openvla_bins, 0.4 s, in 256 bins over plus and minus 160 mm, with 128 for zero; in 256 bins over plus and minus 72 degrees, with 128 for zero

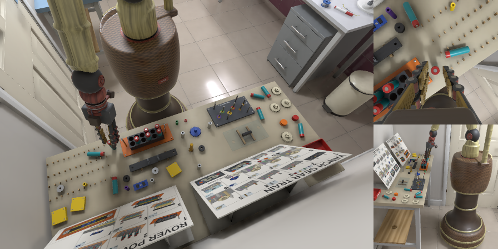R -302 61 764, -7 69 72, -98 -17 7, 31. Base. Camera 774, 2 -48 -88

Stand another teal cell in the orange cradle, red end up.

127 130 125 150 132 126 60 128 128 128
